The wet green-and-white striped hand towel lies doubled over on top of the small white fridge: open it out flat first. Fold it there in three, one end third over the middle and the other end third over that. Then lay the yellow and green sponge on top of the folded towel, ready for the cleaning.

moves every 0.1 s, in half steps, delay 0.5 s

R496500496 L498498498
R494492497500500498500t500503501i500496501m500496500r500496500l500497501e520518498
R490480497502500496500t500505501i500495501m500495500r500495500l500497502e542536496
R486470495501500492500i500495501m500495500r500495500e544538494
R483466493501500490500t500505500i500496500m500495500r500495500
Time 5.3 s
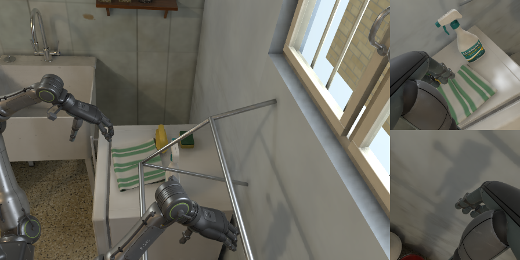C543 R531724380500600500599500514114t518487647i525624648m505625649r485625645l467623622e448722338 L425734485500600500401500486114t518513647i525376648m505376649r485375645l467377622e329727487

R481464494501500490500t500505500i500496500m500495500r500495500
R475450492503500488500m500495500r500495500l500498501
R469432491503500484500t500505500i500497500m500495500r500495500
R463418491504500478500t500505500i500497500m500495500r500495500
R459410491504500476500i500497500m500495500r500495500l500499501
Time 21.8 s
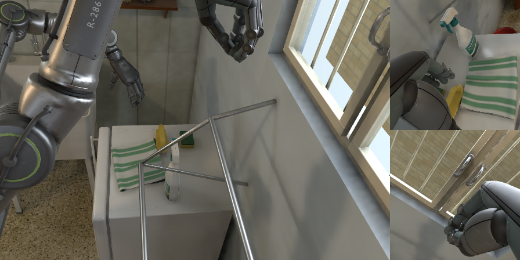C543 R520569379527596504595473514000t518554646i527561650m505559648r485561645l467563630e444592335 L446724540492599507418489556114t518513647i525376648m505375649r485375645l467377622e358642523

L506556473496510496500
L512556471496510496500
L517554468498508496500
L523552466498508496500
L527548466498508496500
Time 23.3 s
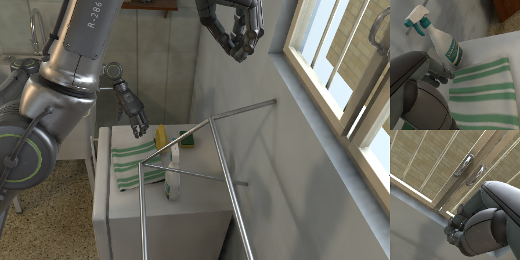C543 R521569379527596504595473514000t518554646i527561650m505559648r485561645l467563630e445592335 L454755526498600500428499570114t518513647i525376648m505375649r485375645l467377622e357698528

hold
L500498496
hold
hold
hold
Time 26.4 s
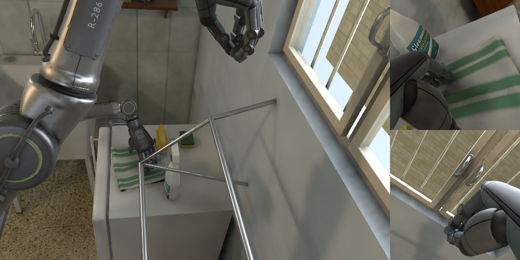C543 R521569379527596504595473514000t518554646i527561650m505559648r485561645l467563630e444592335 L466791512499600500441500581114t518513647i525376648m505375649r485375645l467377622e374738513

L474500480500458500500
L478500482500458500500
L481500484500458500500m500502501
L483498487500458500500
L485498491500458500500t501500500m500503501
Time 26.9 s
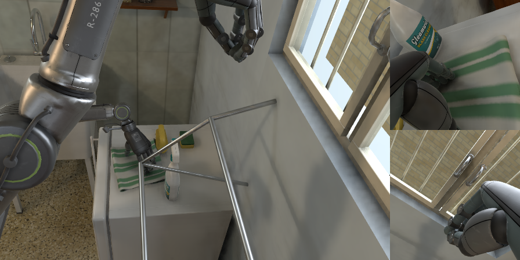C543 R520569379527596504595473514000t518554646i527561650m505559648r485561645l467563630e444592335 L463794510500600500427500569114t518513647i525376648m505374649r485375645l467377622e367738513

L483498493500458500500
L484500495500458500500m500503500
L482498496500458500500
L480498498500458500500m499503500
L478498500500458500500
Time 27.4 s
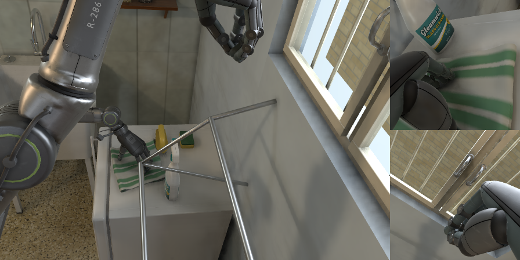C543 R520569379527596504595473514000t518554646i527561650m505559648r485561645l467563630e444592335 L460794507500600500411500545114t517513647i525376648m505374649r485375645l467377622e355737513

L476498504500458500500t501501500
L477498508502458500500
L475500514502458502500
L478500520500458502500m500501500
L478500528500458500500
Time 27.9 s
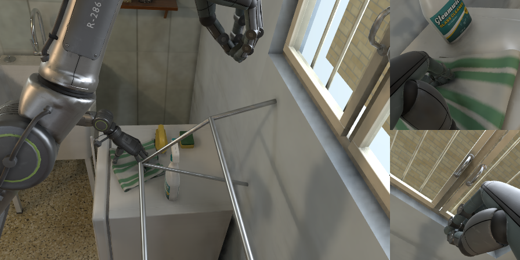C543 R520569379527596504595473514000t518554646i527561650m505559648r485561645l467563630e444592335 L456793506500600500402500518114t518513647i525376648m505376649r485375645l467377622e347736513

L483498540500458500500
L484500550500460500500t499500500m499500501
L485498561500462502500
L488498571502466502500
L491498579502470502500
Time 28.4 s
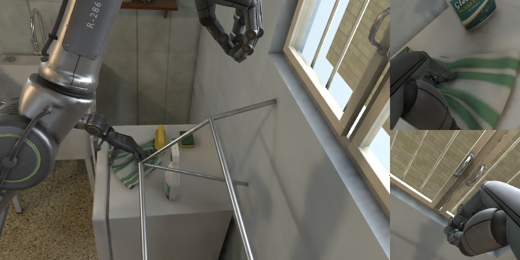C543 R520569379527596504595473514000t518554646i527561650m505559648r485561645l467563630e444592335 L452793509500600500401500489114t518513647i525376648m505376649r485375645l467377622e341735512

L493498581502472502500
L495498581500474500500
L494500577500476500500
L495500557500482500500m500500499
Lm500499499
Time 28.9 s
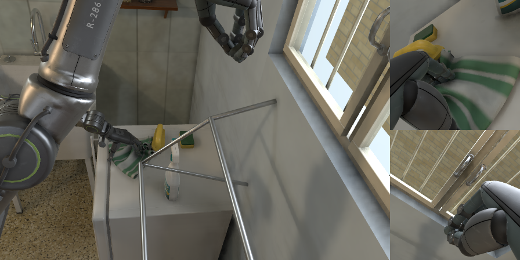C543 R520569379527596504595473514000t518554646i527561650m505559648r485561645l467563630e444592335 L450793520500600500407500464114t518513647i525376648m505376650r485375645l467377622e339731514

hold
Lr499500500
hold
hold
Lm500500501
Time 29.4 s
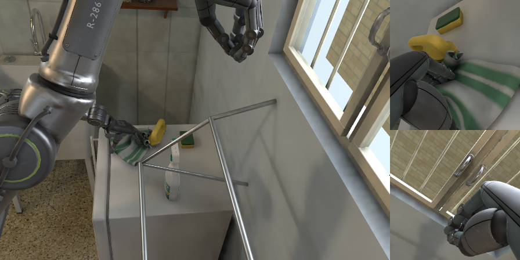C543 R520569379527596504595473514000t518554646i527561650m505559648r485561645l467563630e444592335 L449794535501600500414500450114t518513647i525376648m505376649r485375645l467377622e341727517

hold
L499498494498504504500
L501496484497514508500r500501500
L504494476495524510500
L503492468493532513500i501500500
L505492465495536510500
L507494465495538510500
L507496467497538508500r500499500
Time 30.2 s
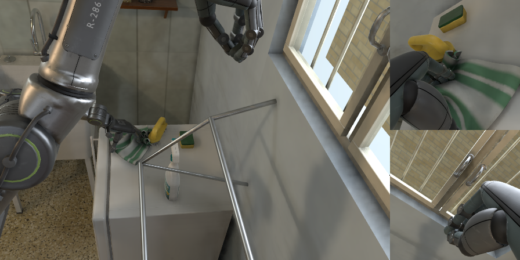C543 R520569379527596504595473514000t518554646i527561650m505559648r485561645l467563630e444592335 L449794536500600500414500449114t518513647i525376648m505375649r485374645l467377622e341727517

L507496469497538506500m501501500
L505498469496538504500
L507498469498538504500
L505498469498538502500
L505498469498538502500
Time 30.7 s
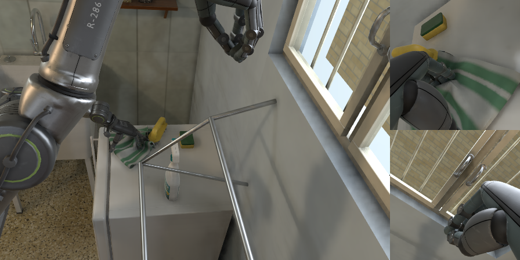C543 R520569379527596504595473514000t518554646i527561650m505559648r485561645l467563630e445592335 L450792530493600499406493467114t518513647i525376648m504375649r485375645l467377622e344726518

L504500474498532500500
hold
Li499500500
L497498494500504502500
L498498496
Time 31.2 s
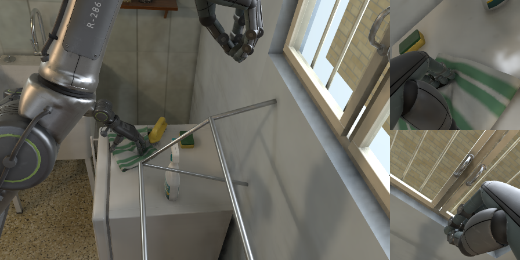C543 R520569379527596504595472514000t518554646i527561650m505559648r485561645l467563630e444592335 L451792525490600500401490492114t518513647i525376648m505375649r485374645l467377622e346726518

hold
Li501500500
L498488498t500496501i501503501m500504500r500504500l500502501
L498466498t500493501i501507501m500507500r500507500l500505503
L500438500500502500500t500490501i500510501m500510500r500510500l500507504
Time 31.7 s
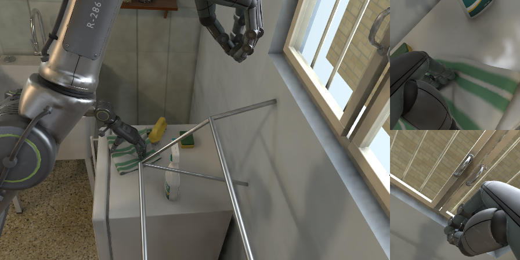C543 R520569379527596504595473514000t518554646i527561650m505559648r485561645l467563630e444592335 L452792522491600501401490506114t518513647i525376648m505375649r485374645l467377622e347727518

L506416505500504498500t500490500i500510500m500511500r500511500l500507503
L517402517499508494500t500490500i500510499m500511500r500511500l500507503
L529398530499512492500t500489500i500510500m500511500r500511500l500507503
L542410549499514490500t500493500i500504500m500506500r500506500l500504501
L554434568497516492500t500491500i500503500r500506500l500504501
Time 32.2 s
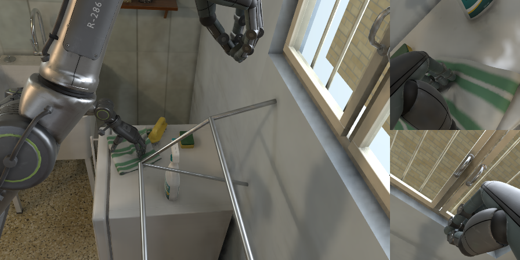C543 R521569379527596504595473514000t518554646i527561650m505559648r485561645l467563630e444592335 L452790522490599501401490506109t518508648i525381650m505380649r485380645l467380624e347726518

L565460585497516492500t500499500m500501500r500501500l500501500
L574480596497516494500t500497500i500504500m500504500r500504500l500503500
L577490598499516494500t500492500i500504500m500503500
L576494596502516496500t501481499i500509500m500505500
L572496590502514496500t499500500i500501500m500502500
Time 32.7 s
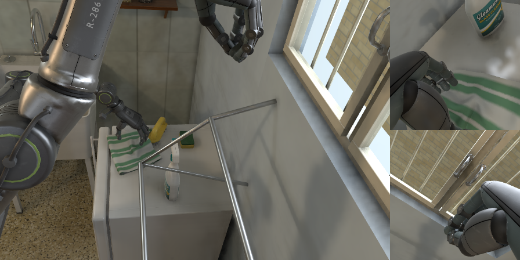C543 R520569379527596504595472514000t518554646i527561650m505559648r485561645l467563630e444592335 L457772527494600501401494513080t518493648i525395649m505395649r485395645l468393629e350710525

L563496579502512496500t500506500i500499500m500501500
L554498572502510496500t499511500
L546498564502510498500
L532498547
L518498525
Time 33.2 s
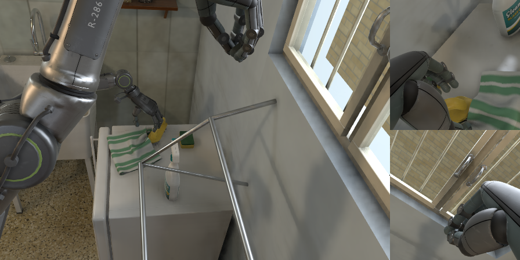C543 R521569379527596504595473514000t518554646i527561650m505559648r485561645l467563630e444592335 L472768547498600499403498524061t519479648i525402649m505399649r485399645l468397630e369716524

hold
hold
hold
hold
L500528496
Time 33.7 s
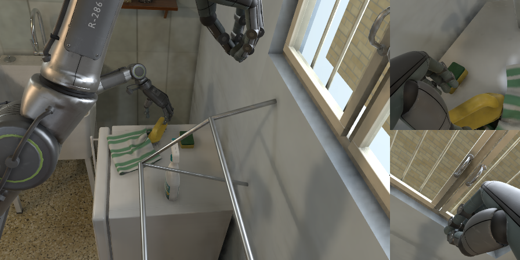C543 R521569379527596504595472514000t518554646i527561650m505559648r485561645l467563630e445592335 L483768561500600499405500531072t518489648i525399649m505399649r485399645l468397630e393716520

L502558496
L501572494
L500562496
L498536496
hold
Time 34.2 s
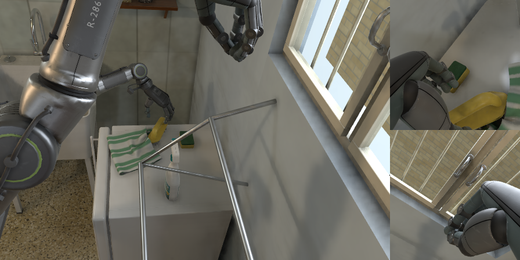C543 R520569379527596504595472514000t518554646i527561650m505559648r485561645l467563630e444592335 L483768561500600500405500531072t518489648i525399649m505399649r485399645l468397630e396715519

hold
hold
hold
hold
Lt500496500i500504500m500503500r500504500l499505500
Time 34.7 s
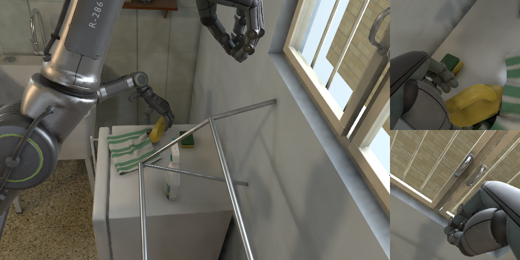C543 R521569379527596504595473514000t518554646i527561650m505559648r485561645l467563630e444592335 L484780561500600499405500531072t518489648i525399649m505399649r485399645l468397630e399720517

Lt500494500i500505500m500505500r500505500l499506500
Li500505500r500505500l500506500
Lt500495500i500505500m500505500r500505500l500506500
Lt500496500i500505500m500505500r500505500l500507500
Lt500496500i500505500m500505500r500505500l500506500
Lt500496500i500505500m500505500r500505500l500506500
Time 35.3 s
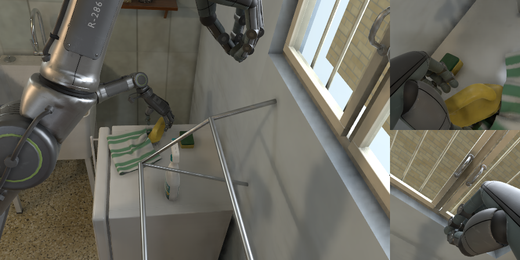C543 R521569379527596504595473514000t518554646i527561650m505559648r485561645l467563630e444592335 L484780561500600500405500531071t518489648i525400649m505400649r485400645l468398630e399720516

Lt500496500i500505500m500505500r500505500l500506500
Lt500496500i500505500m500505500r500505500l500506500
Lt500496500i500505500m500505500r500505500l500505500
Lt500496500i500505500m500505500r500505500l500505500
Lt500496500i500505500m500505500r500505500l500505500
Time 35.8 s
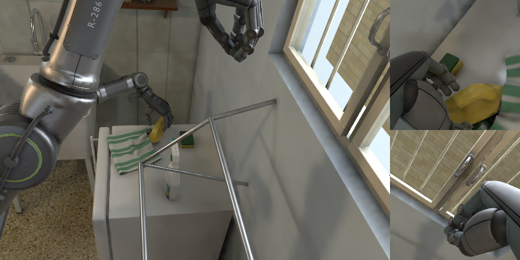C543 R521569379527596504595473514000t518554646i527561650m505559648r485561645l467563630e444592335 L484780561500600500405500531055t518481648i525408649m505408649r485408645l467409630e399720516

Lt500496500i500505500m500505500r500505500l500505500
Lt500496500i500505500m500505500r500505500l500505500
Lt500496500i500505500m500505500r500505500l500504500
Lt500496500i500505500m500505500r500505500l500504500
Lt500495500i500505500m500505500r500505500l500504500
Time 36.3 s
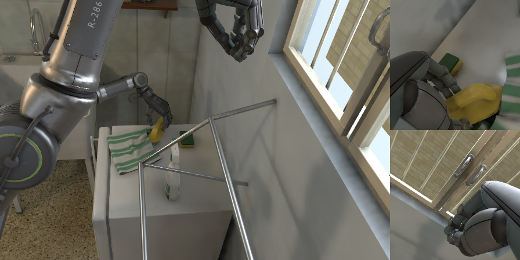C543 R521569379527596504595473514000t518554646i527561650m505559648r485561645l467563630e444592335 L484780561500600500405500531042t518475648i525416649m505416649r485416645l467417630e399720516

Lt500495500i500505500m500505500r500505500l500504500
Lt500495500i500506500m500505500r500505500l500504500
Lt500495500i500506500m500505500r500505500l500504500
Lt499500500i500500499m500502500r500501500l500504500
Lt500492498i500504498m500501499r500501500
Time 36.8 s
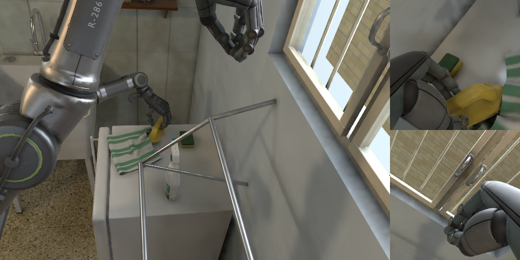C543 R521569379527596504595473514000t518554646i527561650m505559648r485561645l467563630e444592335 L484780561500600500405500531028t518470648i525424649m505423649r485423645l467424630e399720516

Lt501484495i500507497m500502498r500502499
Lt502479494i499511497m500504498
Lr501503499
Lt501483495r501503499
Li500512496m500504498r501504499
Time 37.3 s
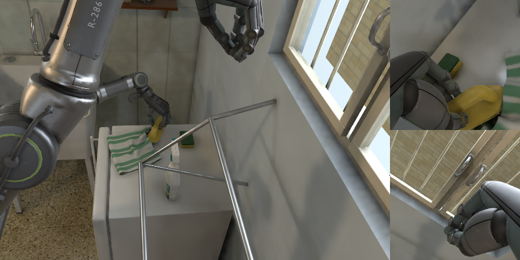C543 R521569379527596504595473514000t518554646i527561650m505559648r485561645l467563630e444592335 L484780561500600500405500531020t518467649i525429650m505429650r485429645l468430630e399720516

Lr500503499
Lt500484496m500504499
hold
Lt499488497i499508498r500502499l500502500
Li499508498m500502500l501502499
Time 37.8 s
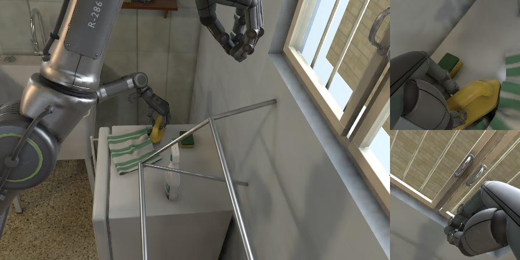C543 R521569379527596504595473514000t518554646i527561650m505559648r485561645l467563630e444592335 L484781561500600500405500531014t519462647i524429649m505430648r485429645l468432630e399720516

Lt499488496
Li500509497l501502499
Lt499487496m500502500l501501500
Lm500502499
hold
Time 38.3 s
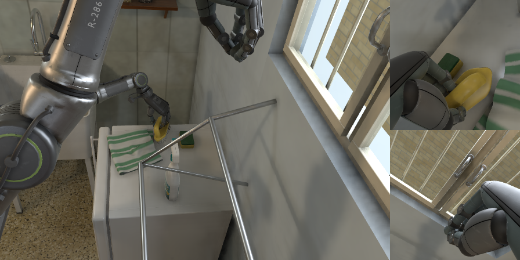C543 R521569379527596504595473514000t518554646i527561650m505559648r485561645l467563630e444592335 L484780561500600500405500531005t519457647i525434648m505434647r485432644l467431630e399720516

hold
L496492496
L496482496
L496472496
L496466496
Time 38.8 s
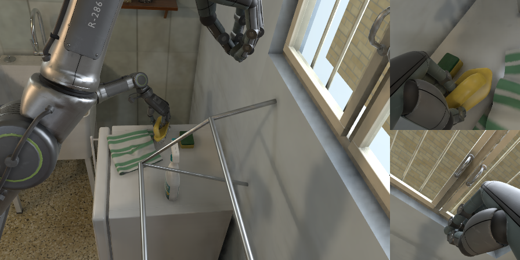C543 R521569379527596504595473514000t518554646i527561650m505559648r485561645l467563630e444592335 L484780561500600500405500531004t519457647i525434648m505436648r485432644l467432630e399720516

L496464496
L496462496i499508498r500501500l502502499
L498468498
L498478496
hold
hold
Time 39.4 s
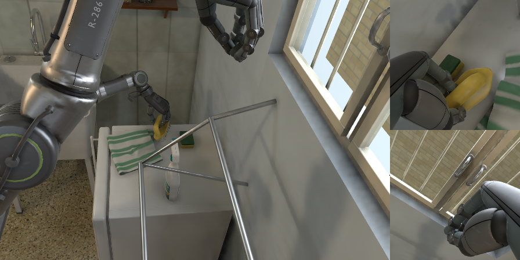C543 R521569379527596504595473514000t518554646i527561650m505559648r485561645l467563630e444592335 L484778561500600500405500531004t519457647i525434648m505436647r485432644l467432630e398719517

hold
L503496488503498508500
L510496479508494517500
L516496471510490525500
L517496468513488529500
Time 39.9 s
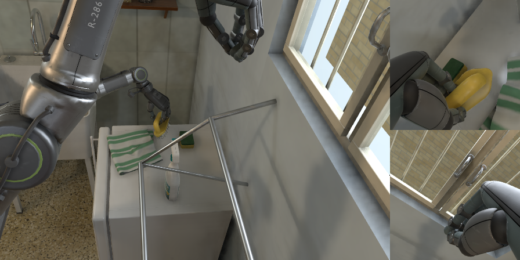C543 R521569379527596504595473514000t518554646i527561650m505559648r485561645l467563630e444592335 L484773561500600500405500531005t519458647i525434649m505436647r485432644l468432629e397717518

L517494468513486529500t498487496i499509497l501500500
L518494470513486529500
L516496471513486529500
L516496471513488529500
L515498469513488531500
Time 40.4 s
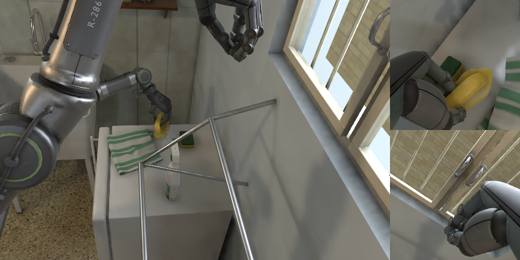C543 R520569379527596504595472514000t518554646i527561650m505559648r485561645l467563630e444592335 L485773559490599503405490528005t519458647i525434649m505436647r485432644l468432629e399718517

L518498470513488531500
L520498470513488531500
L520500470513488529500
L518500470513488529500
L516500473512490527500
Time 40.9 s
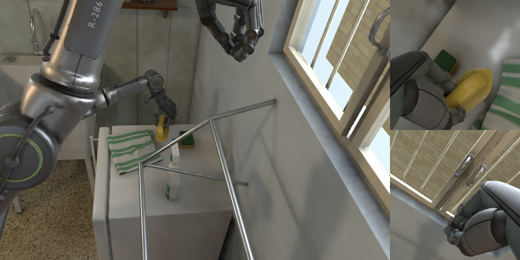C543 R521569379527596504595473514000t518554646i527561650m505559648r485561645l467563630e444592335 L488773554470595509407468517005t518458647i525434649m505436647r485432644l468431629e408720513

L512498479508492521500
hold
hold
hold
hold
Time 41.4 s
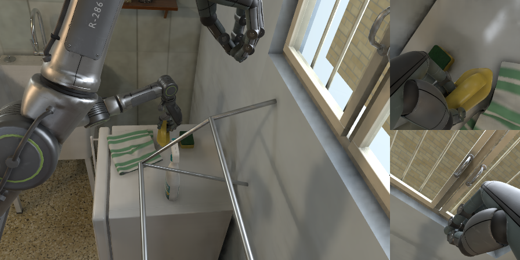C543 R521569379527596504595473514000t518554646i527561650m505559648r485561645l467563630e444592335 L491774549449585513414448506005t518458647i525434649m505436647r485432644l468431629e422720505

hold
L498498496
L499502494
L502506496
L502508496
